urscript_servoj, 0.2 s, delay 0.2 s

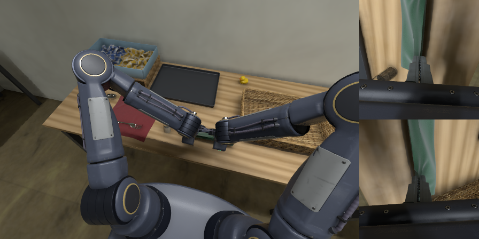R joints -20 40 8 124 -89 33 15, 423 -62 65, 40 -1 -91, 91 0 40, 2. L joints 14 53 49 126 -101 61 13, 416 62 65, 41 -2 -91, -91 0 -41, 2. Torso joints 569. Base. Head 15 55. Camera 42 19 712, 55 15 -82, 26 -97 0
servoj([-0.3516, 0.6992, 0.1383, 2.1649, -1.5461, 0.5781, 0.2629]) # right
rq_move(251) # right
servoj([0.2431, 0.9192, 0.8539, 2.1946, -1.7596, 1.0597, 0.2311]) # left
rq_move(251) # left
set_torso([0.569])
set_base([0.000, 0.000, 0.0000])
set_head([0.2633, 0.9595])

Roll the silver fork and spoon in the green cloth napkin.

servoj([-0.3872, 0.7770, 0.1207, 2.2664, -1.9009, 0.6406, 0.6773]) # right
rq_move(255) # right
servoj([0.2171, 0.9933, 0.7977, 2.2959, -1.9717, 1.1246, 0.4440]) # left
rq_move(255) # left
set_base([0.000, 0.000, -0.0001])
set_head([0.2655, 0.9588])
